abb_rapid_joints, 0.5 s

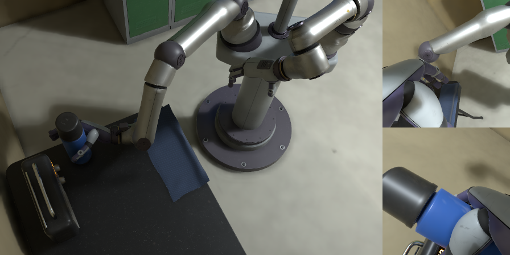R joints 27 63 63 45 -76 50, 598 -709 884, 76 -64 11, -64 -77 0, 99, tips 17 -6 137, 28 109 138, 6 110 138, -17 111 134. L joints -43 46 51 20 83 -69, 419 -147 1080, 0 0 -100, 38 92 0, 100, tips 17 7 137, 28 -109 138, 6 -110 138, -17 -110 134. Camera 1124 -341 2137, -45 2 -89, -9 99 7
T_ROB_R: MoveAbsJ [27.0,63.4,62.7,44.7,-76.3,50.3], vmax, fine, tool0;
T_ROB_R: g_MoveTo 99.2;
T_ROB_R: Set_thumb [16.6,-6.4,136.7];
T_ROB_R: Set_index [27.8,109.0,138.3];
T_ROB_R: Set_middle [5.5,109.6,138.1];
T_ROB_R: Set_ring [-17.2,110.7,134.1];
T_ROB_L: MoveAbsJ [-43.1,46.3,50.9,19.8,83.2,-69.2], vmax, fine, tool0;
T_ROB_L: g_MoveTo 99.9;
T_ROB_L: Set_thumb [17.0,6.6,136.8];
T_ROB_L: Set_index [27.9,-109.4,137.8];
T_ROB_L: Set_middle [5.5,-110.1,137.5];
T_ROB_L: Set_ring [-17.1,-110.1,133.8];

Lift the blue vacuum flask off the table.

T_ROB_R: g_MoveTo 79.5;
T_ROB_R: Set_thumb [16.8,5.2,136.8];
T_ROB_R: Set_index [27.3,100.2,138.3];
T_ROB_R: Set_middle [5.5,101.0,138.2];
T_ROB_R: Set_ring [-16.7,102.2,134.0];
T_ROB_L: g_MoveTo 100.0;
T_ROB_L: Set_index [28.1,-109.4,137.7];
T_ROB_L: Set_ring [-17.2,-109.7,133.4];
